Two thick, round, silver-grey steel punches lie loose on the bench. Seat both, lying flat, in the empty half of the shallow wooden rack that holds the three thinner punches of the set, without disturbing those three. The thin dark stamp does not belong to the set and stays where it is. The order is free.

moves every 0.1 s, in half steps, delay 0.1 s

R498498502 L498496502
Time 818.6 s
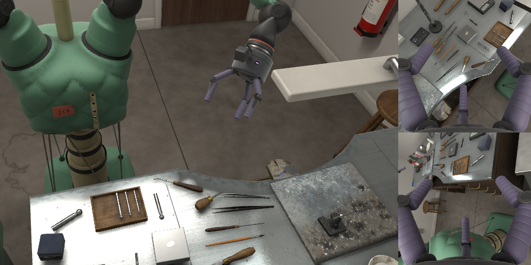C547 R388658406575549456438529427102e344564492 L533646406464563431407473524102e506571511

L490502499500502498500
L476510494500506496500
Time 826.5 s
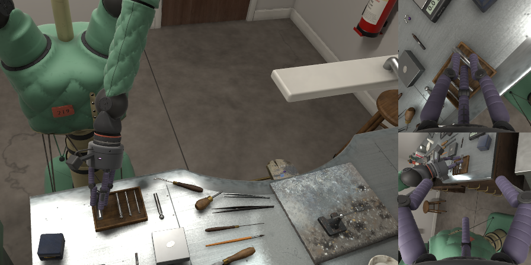C547 R388658406575549456438529427102e344564492 L462702377494577437401504514019e482592474

L504498502500496500500
hold
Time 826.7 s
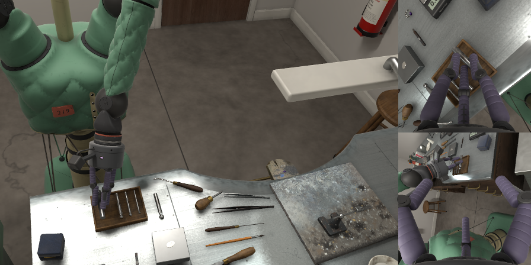C547 R388658406575549456438529427102e344564492 L463702377496577437401503511019e482592475

hold
hold
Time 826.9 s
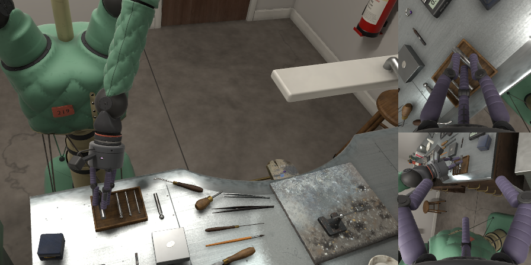C547 R388658406575549456438529427102e344564492 L463702377496578437401503510019e482592475

L496510502498502502500
L490522501
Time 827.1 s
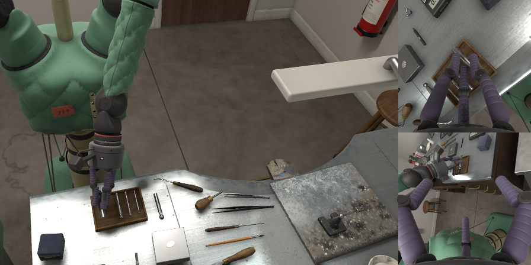C547 R388658406575549456438529427102e344564492 L463702377496578437401503510019e482592475

L490528501498502502500
L492522501500502500514
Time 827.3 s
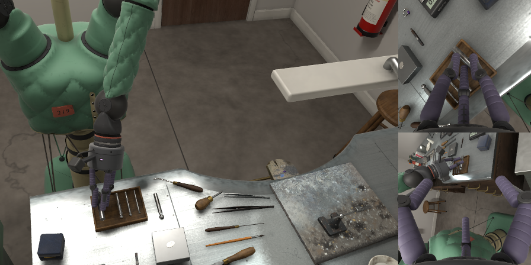C547 R388658406575549456438529427102e344564492 L462705377495577437401503511019e481595475

L496514502500502500504
L498508502
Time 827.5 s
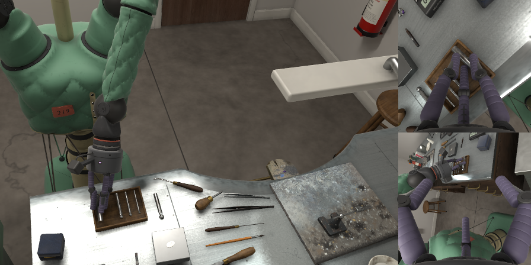C547 R388658406575549456438529427102e344564492 L461707377495577436401503511019e480598474

hold
hold
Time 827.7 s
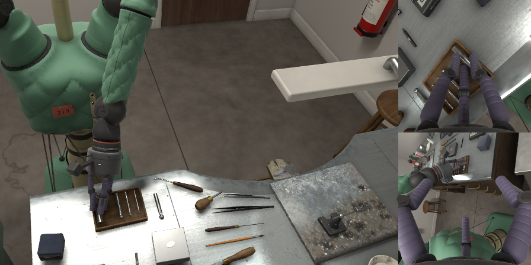C547 R388658406575549456438529427102e344564492 L461708377495577437401503512019e480598474

hold
hold
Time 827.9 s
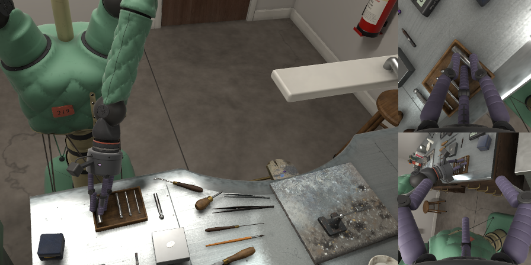C547 R388658406575549456438529427102e344564492 L461709377495577436401503512019e480598474

hold
hold
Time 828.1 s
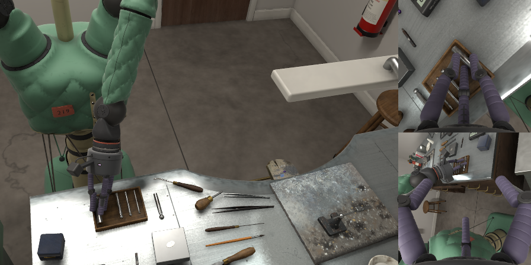C547 R388658406575549456438529427102e344564492 L461709377495577436401503512023e480598474

hold
hold
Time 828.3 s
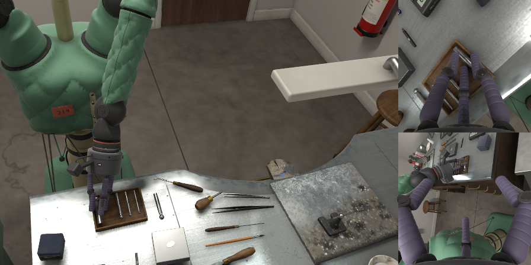C547 R388658406575549456438529427102e344564492 L461708377495577436401503512023e480598474

L504486504
L510472507
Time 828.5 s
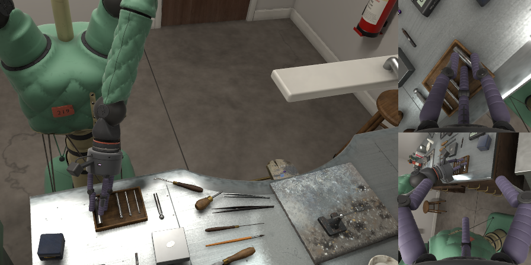C547 R388658406575549456438529427102e344564492 L461708377495577436401503512023e480598474

L519454509498500496500
L531444516499502490504
